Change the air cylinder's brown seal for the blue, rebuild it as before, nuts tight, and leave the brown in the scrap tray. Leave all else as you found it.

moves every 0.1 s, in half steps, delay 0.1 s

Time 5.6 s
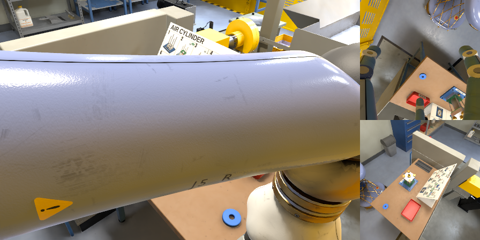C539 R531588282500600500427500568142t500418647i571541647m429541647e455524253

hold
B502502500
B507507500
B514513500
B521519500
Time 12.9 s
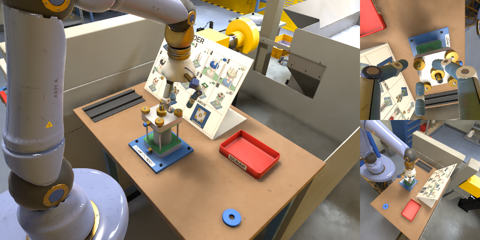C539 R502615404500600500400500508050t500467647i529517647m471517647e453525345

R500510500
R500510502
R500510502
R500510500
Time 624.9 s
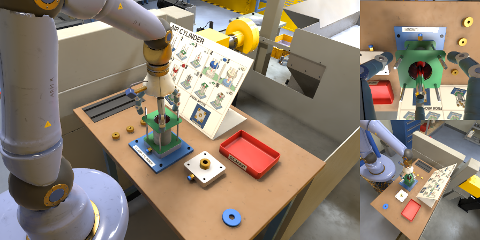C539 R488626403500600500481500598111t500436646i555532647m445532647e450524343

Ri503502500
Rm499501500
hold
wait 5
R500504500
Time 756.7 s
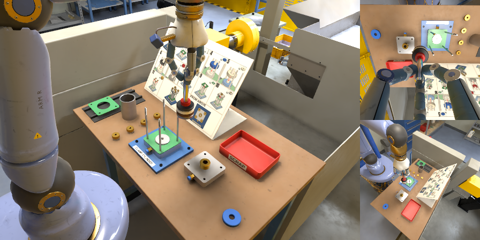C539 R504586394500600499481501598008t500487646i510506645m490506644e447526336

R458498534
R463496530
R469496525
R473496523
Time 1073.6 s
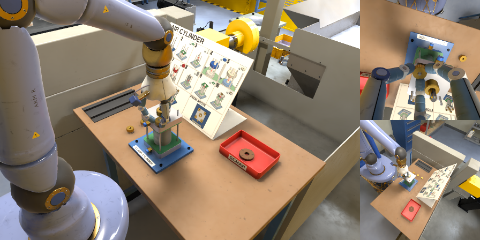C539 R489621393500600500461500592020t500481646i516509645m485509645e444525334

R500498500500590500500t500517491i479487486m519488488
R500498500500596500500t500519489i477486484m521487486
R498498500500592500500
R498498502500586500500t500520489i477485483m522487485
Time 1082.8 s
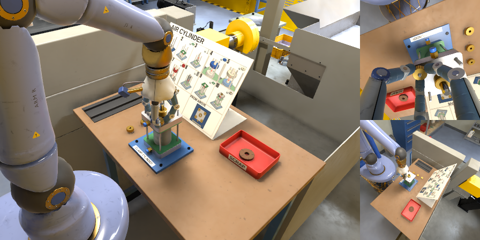C539 R489622393500600500532500595020t500483645i515508645m484509645e444525335

R502498500500562500500t500523486i469484477m531482477
Ri469485478m530483478
hold
R502498500500500500500
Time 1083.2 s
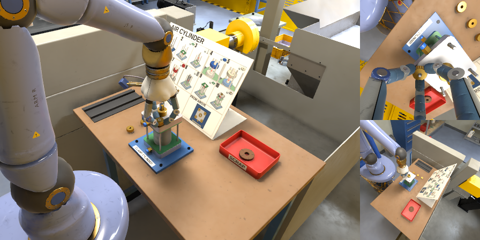C539 R489622393500600500557500582020t500482645i515508645m484509645e444525335

hold
Rt500520489i472487481m528485481
Rt500510496i486493493m513493493
Rt500499500i500500501m500500501
Ri501500500m499500500
Rt500499499i501501499m499501499
Rt500499499i501501499m499501499
Rt500498500i501501500m498501500
Ri501501500m498501500
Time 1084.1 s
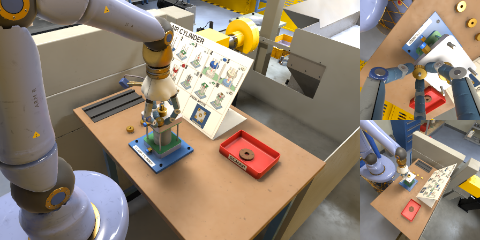C539 R489622393500600500557500582027t500478645i519509645m481511645e444525335

Rt500499500
R498500500500472500500t500500499
R498500500500436500500t500499500i502502500m499501500
R500500500500414500500t500498501i502502501m498501501
R502500500500406500500t500497502i503502501m498501501
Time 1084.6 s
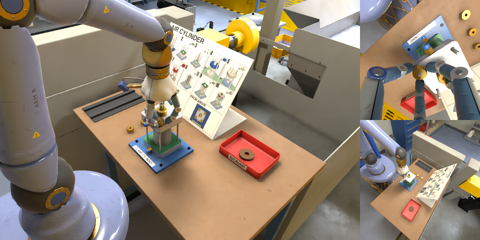C539 R489622393500600500528500596029t500478645i520511645m480511645e444525335

R500500500500406500500i502502501m498501501
R500500500500410500500t500498501
R500500500500438500500
R500500500500476500500
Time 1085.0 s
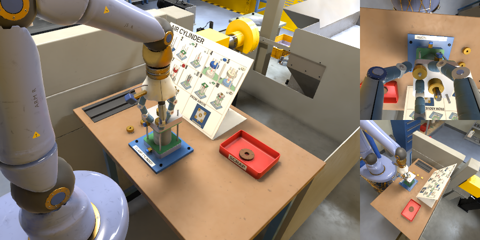C539 R489622393500600500461500592035t500475647i522513646m478512646e444525335

hold
hold
Rt500504500i497498500m503499500
Rt500505500i496498500m504498500
Rt500505500i496498500
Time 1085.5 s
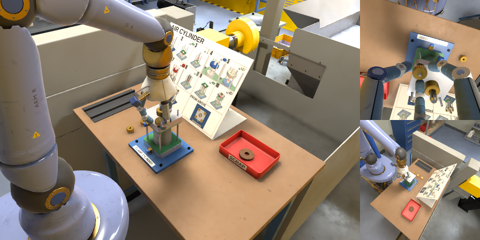C539 R489622393500600500457500590032t500476647i521512646m479512646e444525335

Rt500504500i496498500m504498500
Rt500507497i493496497m507496497
Rt500515492i482490490m517490490
R500500500500510500500t500517492i480488488m519489489
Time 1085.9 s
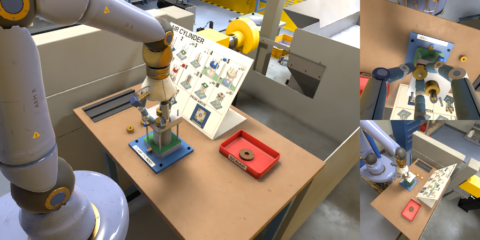C539 R489622393500600500457500590022t500481646i517510646m484510646e444525335

R498498500500546500500t500516492
R498496500500578500500t500518491i478486486m521488487
R498496500500592500500m520488487
R498496500500594500500i479487487
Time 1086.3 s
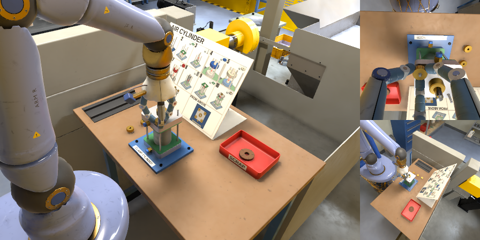C539 R489622393500600500497500600020t500482646i515510645m485509645e444525335

R498498500500592500500t500517491i480487487m519489488
R498498502502578500500
R498498502502544500500
hold
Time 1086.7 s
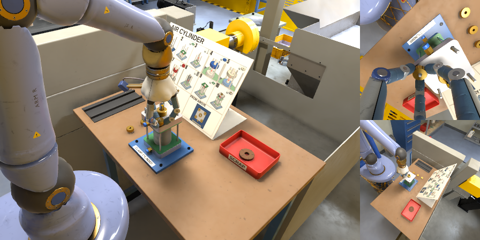C539 R489622393500600500555500584020t500482646i515510645m484509645e444525335

hold
R500500500500500500500
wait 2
Ri481486487
hold
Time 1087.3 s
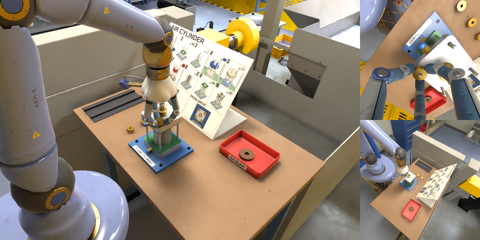C539 R489622393500600500557500582022t500481646i516510646m484509645e444525335

Rt500509496i490493495m510494495
Rt500501500i499500500m501500500
Rt500499500i501500500m499500500
Rt500499500i501501500m499501500
Rt500498499i501501499m499501499
Rt500498500i502501500m498501500
Rt500497500i503501500m498502500
Rt500498500i502501500m498501500
Rt500498500i503501500m498501500
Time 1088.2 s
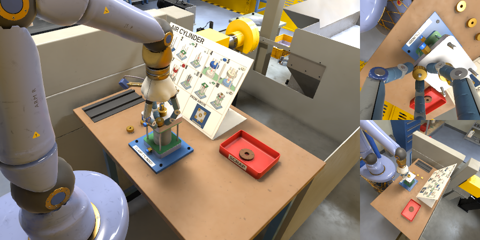C539 R489622393500600500557500582029t500477646i519512646m481511645e444525335

Rt500498500i503501501m498501501
R500498500500478500500m498501501
R500496500500442500500m498501501
R500496500500416500500
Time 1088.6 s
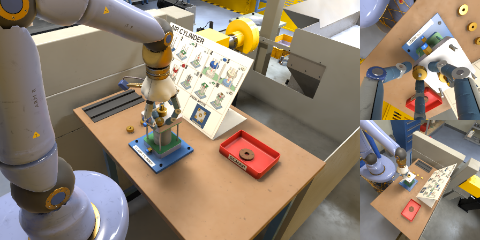C539 R489622393500600500539500592034t500475646i522513646m479512646e444525335

R500498500500406500500
R500500500500406500500
R500500500500410500500
R500500500500432500500
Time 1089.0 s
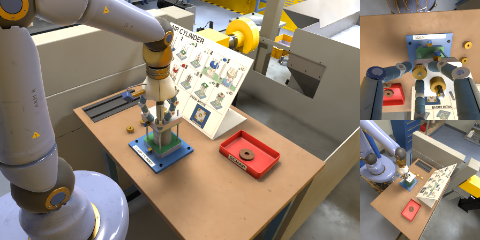C539 R489622393500600500470499595035t500475646i522513646m478512646e444525335

R500500500500468500500
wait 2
Rt500501500i498499500m502499500
Rt500504500i496497500m504498500
hold
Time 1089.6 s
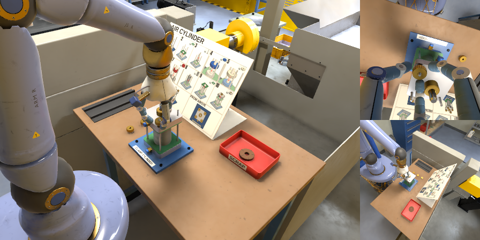C539 R489622393500600500457499590033t500475646i521512647m479512646e444525335

Rt500504500i496498500m504498500
Rt500502499i496498498m504498498
Rt500514494i481489490m519489490
Rt500525487i470482478m530483479
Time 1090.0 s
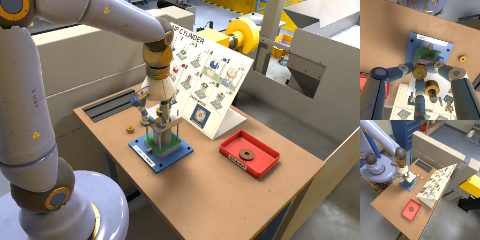C539 R489622393500600500457499590024t500479646i517510646m483510646e444525335

Rt500529482i465480471m534480472
R500498498500506500500t500527483i468481473m532481474
R502498500500538500500t500525485i470483476m530482476
R502498500500572500500t500523486i471483478m528482478
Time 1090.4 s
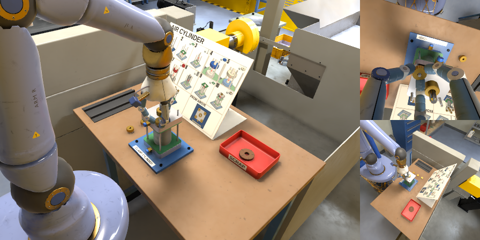C539 R489622393500600500462500593019t500482645i515508645m485510645e444525335

R500498500500590500500t500523487i471484479m527481479
R500498498500594500500t500522487
R502498498500592500500i472485479
R502498498500584500500
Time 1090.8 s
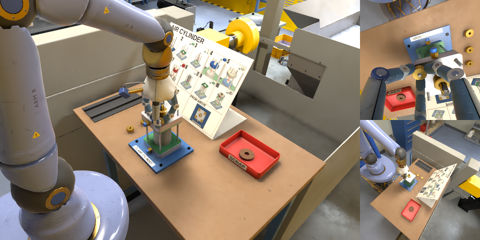C539 R489622393500600500528500596019t500482645i515508645m485510645e444525335

R500498498500552500500
R500498498500518500500
hold
hold
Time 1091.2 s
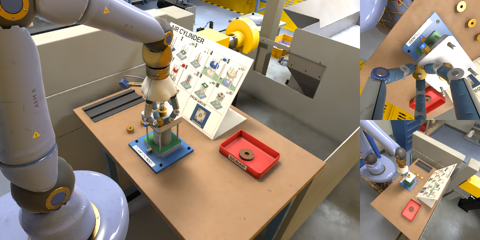C539 R489622393500600500557500582020t500482645i515508645m485510645e444525335

Rt500512494i484492491m514489491
Rt500501500i499500500m501500500
Rt500499500i501500500m499500500
Rt500499500i501500500m499501500
Rt500498499i501500499m499500499
Rt500498499i501501499m498501499
Rt500498500m498501500
Rt500499500
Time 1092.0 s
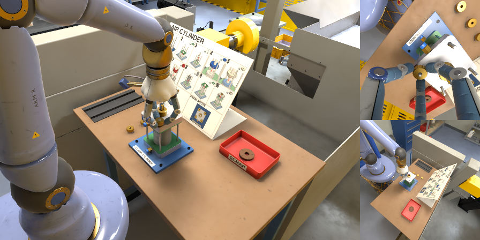C539 R489622393500600500557500582027t500478645i518511645m482512645e444525334

R500500500500480500500
R500500500500442500500t500501500
R502500500500416500500
R502498500500408500500
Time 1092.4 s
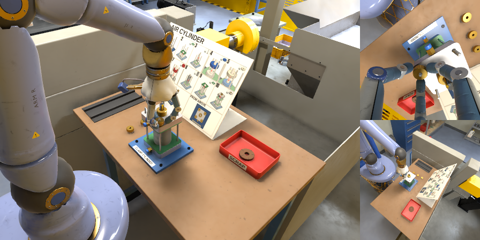C539 R489622393500600500522500598028t500478645i518511645m482512645e444525335

R500498500500406500500
R500498500500410500500i500499500
R500500500500432500500
R500500500500468500500
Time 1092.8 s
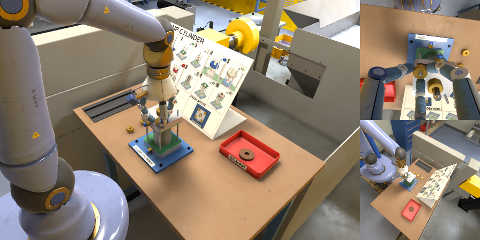C539 R490622393499600500460499592028t500479645i519511645m482512645e444525335

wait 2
Rt500499501i500500501m499499501
Rt500501501i498499501m501498501
Rt500502501
Rt500503501m503498501
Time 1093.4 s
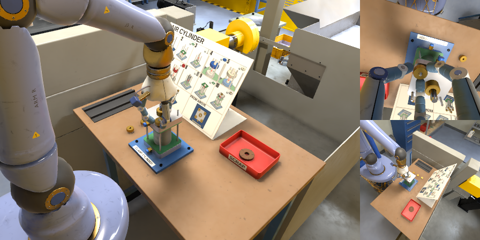C539 R490622393500600500457499590026t500479646i519510646m482511646e444525335

Rt500506497i489494495m510494495
Rt500516492i477487486m522487486
R500500500500506500500t500514493i479489488m519489488
R500498500500538498500t500512494i481490489m517491490
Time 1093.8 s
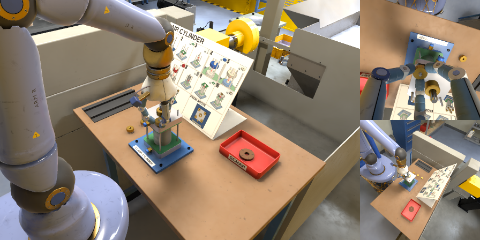C539 R489622393499600500459499591020t500482645i517508646m485509645e444525335

R500498500500572498500i480490488m517490489
R500498500500590500500t500514493i479489487m519489488
R500498498500594500500t500516491i475488484m522488485
R498498498500592500500t500519489i472486481m525486482
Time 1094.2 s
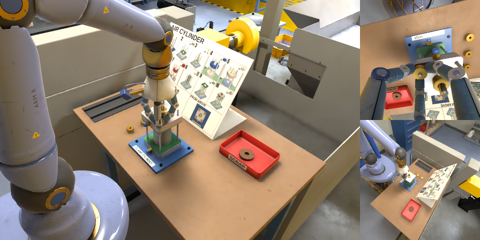C539 R489622393500600500520500598020t500482645i517508645m485509645e444525335

R498498500500584500500t500520488i471485479m527485480
R498498500500552500500t500520488i470485478m528484479
Rt500521487i469484477m529484478
Rt500519489i471485480m527485481
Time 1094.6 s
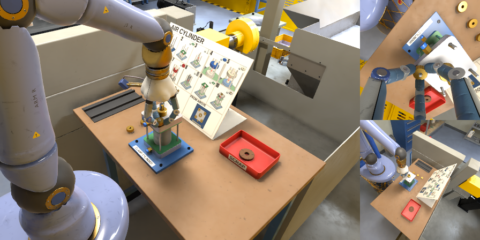C539 R489622393500600500557500582019t500483644i516508645m484509645e444525335

Rt500515492i476488485m522488485
Rt500511495i481491490m518491490
Rt500504498i493496497m506497497
Rt500500499i501500500m501500500
R500498500t500499500m499500500
Rt500499500i501500500m499500500
Rt500498500i501501500m499501500
Ri502501499m499501499
hold
Ri501500500
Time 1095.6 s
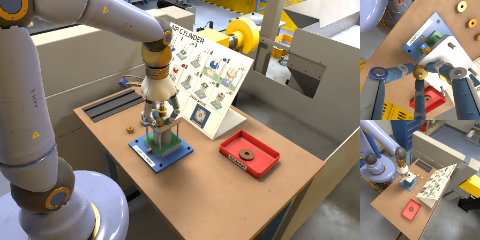C539 R489622393500600500556500583027t500479645i520510645m481511645e444525334

Rt500499500i501501500m498501500
R500500500500494500500t500497501i502502501m498502501
R500500500500462500500t500496501i502502501m497502501
R502498500500428500500t500497501
R502498500500410500500t500498501
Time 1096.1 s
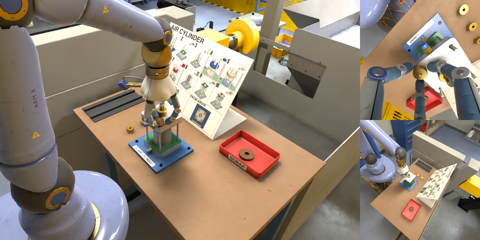C539 R489622393500600500539500592033t500476645i521512646m479512646e444525334

R500500500500406500500
R500500500500408500500m499500501
R502500500500416500500
R502500500500450500500
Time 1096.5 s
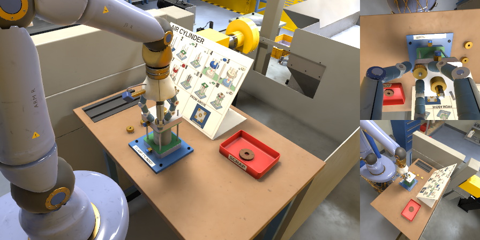C539 R489622393500600500470500596035t500474646i522512646m477513646e444525334

R500500500500484500500
hold
R500500500500500500500
hold
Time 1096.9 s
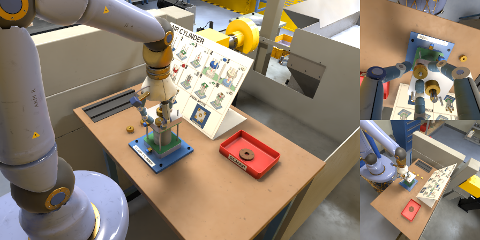C539 R490622393500600500457500590035t500474646i522512646m477513647e444525335

Rt500502501i498499501m503499500
Rt500504501i497498501m505498500
Rt500505500i496498500m505498500
Rt500502499i498499499m502499499
Rt500510496i487493494m512493494
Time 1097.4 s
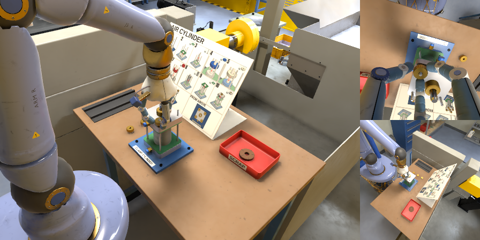C539 R490622393500600500457500590027t500479647i519511647m482511647e444525335

Rt500518491i477487487m522487487
Rt500525486i469482478m529483479
Rt500519490i475485484m522487486
R500498500500506500500t500517492i477486486m520489488
R500498500500538500500t500515492i479487487m518489489
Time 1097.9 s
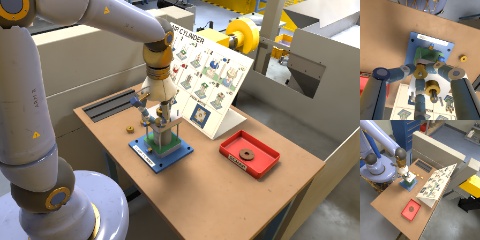C539 R490622393500600500457500590020t500482645i516510646m486509645e444525335

R500498500500574500500t500515493i480487488m517490490
R498498500500590500500
R498498500500594500500t500517492i477486486m520489488
R498500500500592500500t500519490i476486484m521488486
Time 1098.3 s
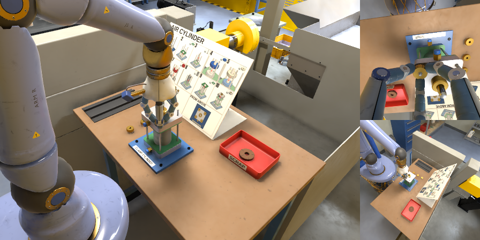C539 R489622393500600500511500599020t500482646i516509646m485508645e444525335

R500500500500584500500
R500500500500552500500t500518490i477486485m521489487
Rt500517491i478486486m520489488
hold
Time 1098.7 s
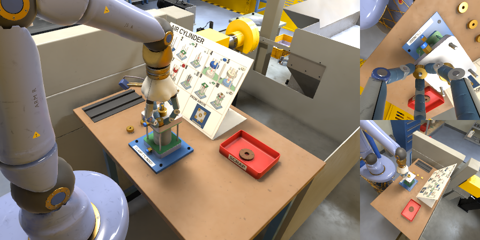C539 R489622393500600500557500582020t500482645i516510646m485508645e444525335

hold
Rt500509496i488492494m511494495
Rt500501500i499500500m501500500
Rt500499500i501500500m499500500
Rt500499500i501501500m499501500
Rt500498499i501501499m499501499
Rt500498499i502501499m498501499
Rt500497500i503501500m498502500
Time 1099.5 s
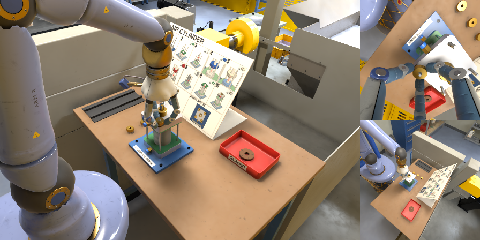C539 R489622393500600500556500583025t500479646i518511646m483510645e444525335

Rt500498500i502501500m498501500
R500498500500480500500t500498501i502501501m497502501
R500500500500444500500t500498501i502501501m497502501
R500500500500416500500
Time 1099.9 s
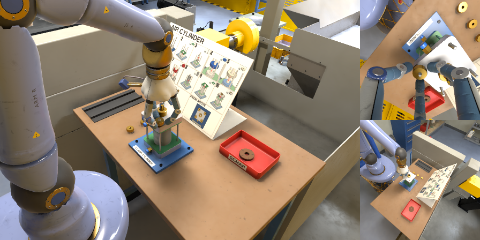C539 R489622393500600500546500589031t500476646i521512646m480511645e444525335

R500500500500406500500m498501501
R500500500500408500500t500499500
R500498500500410500500
R500498500500432500500
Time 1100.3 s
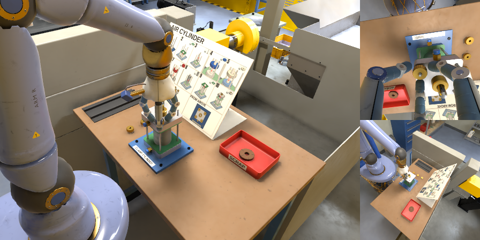C539 R489622393500600500479500598034t500475646i522512647m478513646e444525335

R500500500500466500500
hold
hold
hold
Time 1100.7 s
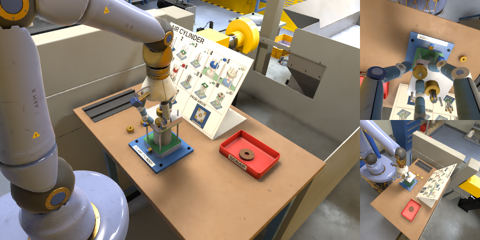C539 R489622393500600500456500590035t500474646i522512647m478513646e444525335

Rt500505500i496498500m504498500
hold
Ri496497500m504498500
Rt500503499i495497498m505497498
Rt500515494i481489490m518489490
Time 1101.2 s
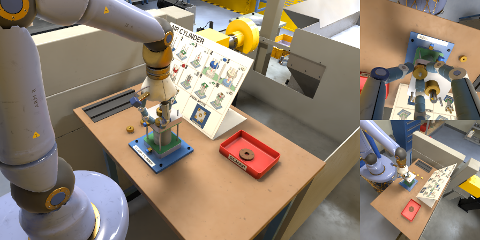C539 R489622393500600500456500590025t500479646i518510647m482510646e444525335

Rt500519491i476486485m523487486
R500498500500522500500t500515493i481489489m518490490
R500498500500558500500t500515492i480489488m519489489
R500496500500582500500t500514493i482490489m517489490
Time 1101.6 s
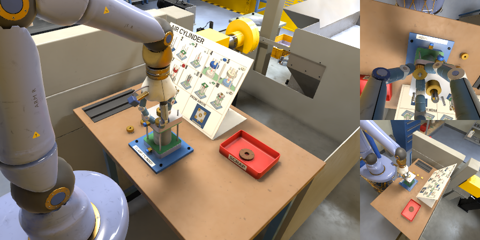C539 R489622393500600500476500597020t500481646i516508646m485510645e444525335

R500496498500594500500i481490489
R500496500500594500500t500515493i480489488m518488489
R498496500500592500500t500517491i478488486m520486487
R498496500500568500500
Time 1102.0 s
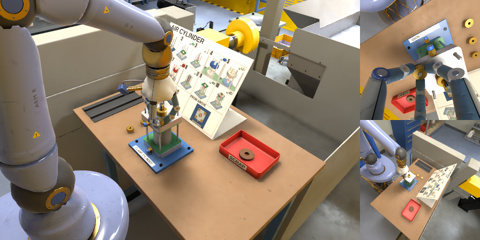C539 R489622393500600500545500590020t500481646i516509646m485510645e444525335

R498496500500532500500
Rt500516492i479489487
hold
Ri480489488m519487488
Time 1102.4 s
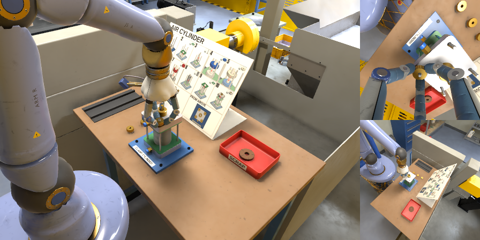C539 R489622393500600500557500582020t500482646i515509646m484509645e444525335

Rt500508497i489494495m510493495
Rt500500499i500499500m501500500
Rt500499500i501500500m500501500
Rt500499500i501501500m499501500
R500498500t500498500i502501499m499501499
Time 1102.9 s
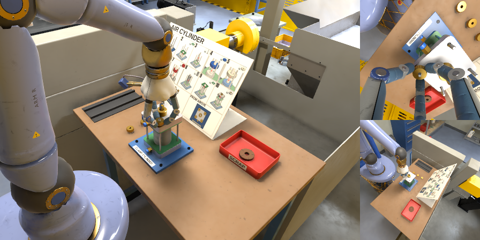C539 R489622393500600500557500582025t500480646i517510646m482511646e444525335

Rt500497500m499501499
Rt500497500i503501500m498501499
Ri502501500
Rt500498500i503502500m498501500
Ri503502500m498501501
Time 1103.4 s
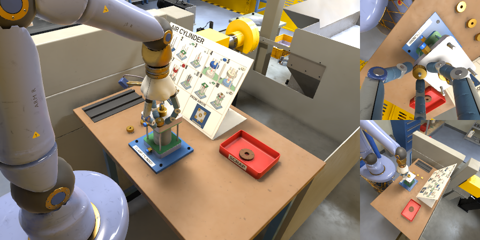C539 R489622393500600500557500582031t500476646i520511646m480512645e444525335

R500500500500480500500t500498500i503501501
R500500500500442500500i502501501m498500501
R500500500500416500500
R500500500500408500500
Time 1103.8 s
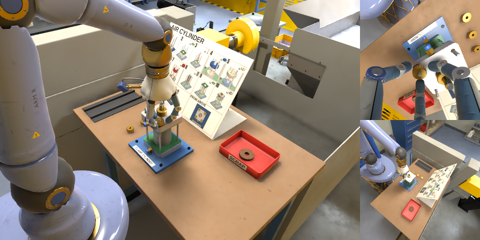C539 R489622393500600500522500598035t500474646i522513647m478513646e444525335

R500500498500408500500
R502500498500408500500
R502500500500430500500
R500500500500468500500
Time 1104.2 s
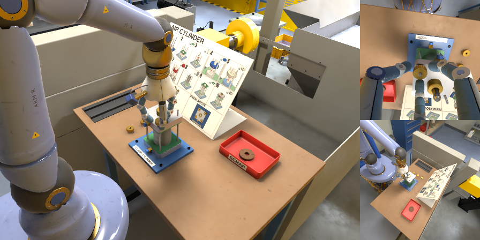C539 R489622393500600500460500592035t500474646i522513647m478512646e444525335

hold
hold
hold
Rt500504500i496498500m504498500
hold
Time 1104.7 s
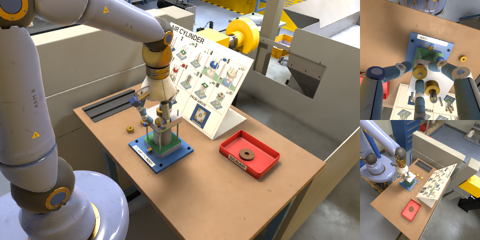C539 R489622393500600500457500590034t500475646i522513647m478512646e444525334

Rt500504501i496498500m504498500
Rt500504501i496498500m503498500
Rt500504499i494496498m506497498
Rt500515493i481489489m520489489
